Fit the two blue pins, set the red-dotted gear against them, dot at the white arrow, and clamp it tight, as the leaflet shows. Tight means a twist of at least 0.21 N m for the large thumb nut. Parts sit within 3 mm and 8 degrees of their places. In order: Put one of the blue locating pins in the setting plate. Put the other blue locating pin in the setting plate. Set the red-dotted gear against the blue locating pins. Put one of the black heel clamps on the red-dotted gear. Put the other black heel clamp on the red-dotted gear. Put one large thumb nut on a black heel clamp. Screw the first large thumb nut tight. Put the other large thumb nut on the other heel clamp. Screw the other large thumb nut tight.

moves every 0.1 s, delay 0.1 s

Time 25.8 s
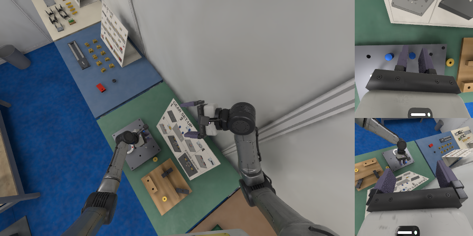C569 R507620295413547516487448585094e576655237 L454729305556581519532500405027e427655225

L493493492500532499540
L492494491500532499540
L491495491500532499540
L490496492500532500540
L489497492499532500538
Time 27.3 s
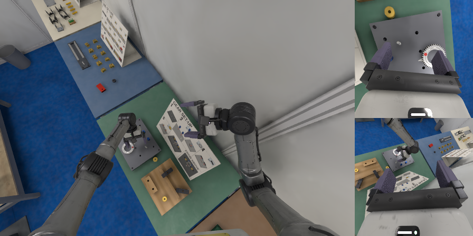C569 R507620295413547516487448585094e576655237 L437724293508579440401500487094e425640255

L487502495499531500500
L487502496500531500500
L487502496500531501500
L487502496500532501500e488501494
L487503497499532500500e486501494
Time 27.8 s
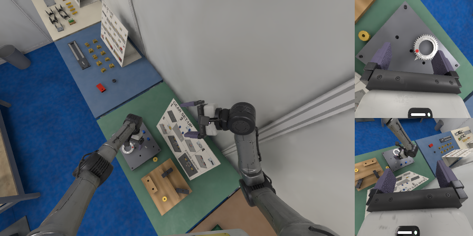C569 R507620295413547516487448585094e576655237 L430725291473579444410500543094e423641252

L487503498499532500500e486501493
L488504498500531500500
L489505499500531500500
L489506500500531501500
L490506501500532501500
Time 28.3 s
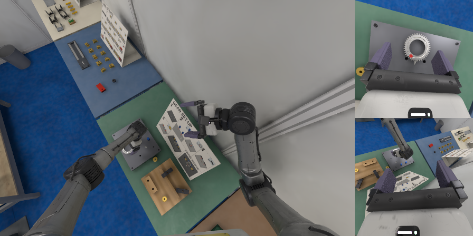C569 R507619295413547516487448585094e576655237 L424727290446578468449500586094e415641248

L491507501500531500500
L491508501500528500500
L494507501500521500500
L497505500500511500500
hold
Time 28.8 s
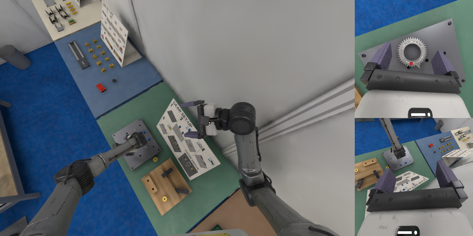C569 R507619295413547516487448585094e576655237 L420731290437578496494500600094e409641245

hold
hold
L495507500
L490513500
L492515499
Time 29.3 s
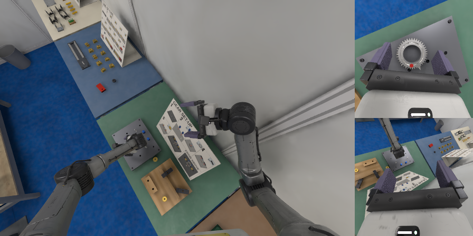C569 R507619295413547516487448585094e576655237 L418734290437578497495500600094e410641245

L498512500
L501508500
L500504500
L500501500
hold
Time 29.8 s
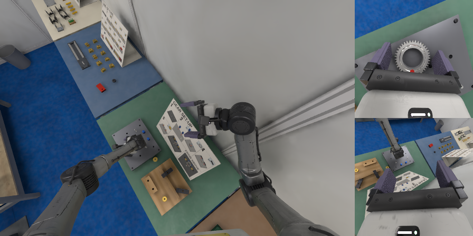C569 R507619295413547516487448585094e576655237 L417737290437578497495500600094e414643245

L501500501500500500460
L500500500500500500460
L500500500500500500460
L499500500500500500460
L499500500500500500460
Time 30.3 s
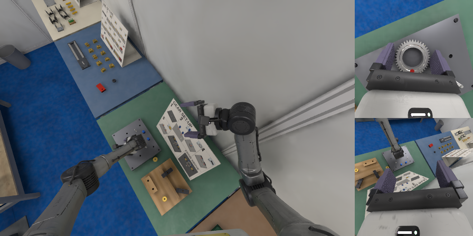C569 R507619295413547516487448585094e576655237 L417737290437578497495500600082e414643245

L499500500500500500490
L500500500500500500490
L500500500500500500490
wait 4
L501493502500506500500
L502488504500513500500
L503488507500521500500
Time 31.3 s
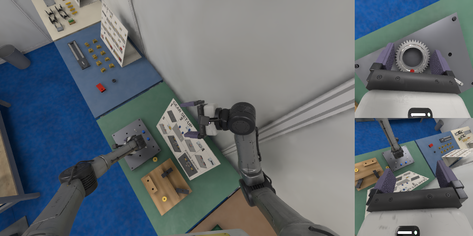C569 R507619295413547516487448585094e576655237 L418735291437578502504500600082e410642244

L505492508500527500500
L507494508500530500500e484491502
L508496508500531500500e485490503
L508497510500530500500
L509498509500530500500
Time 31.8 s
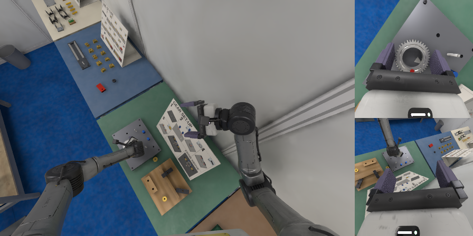C569 R507620295413547516487448584094e576655237 L421733295447578534554500584082e402637245

L510497509500530500500
L510497508500530500500
L510498508500530500500
L510499508500530500500
L510499508500530500500
